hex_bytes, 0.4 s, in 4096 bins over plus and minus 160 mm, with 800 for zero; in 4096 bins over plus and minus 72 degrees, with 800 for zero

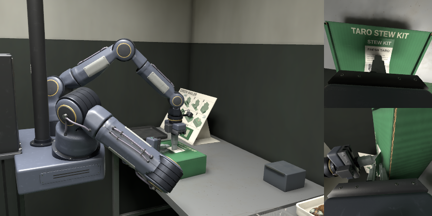R 30 462 1322, 65 13 75, -12 99 -7, 9. L 68 465 1348, 0 100 0, 52 0 -85, 0. Base. Camera 559, 0 20 98, 100 -2 0

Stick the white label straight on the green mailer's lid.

9317F26CF800800800EAB800800800800800800FFC800800800
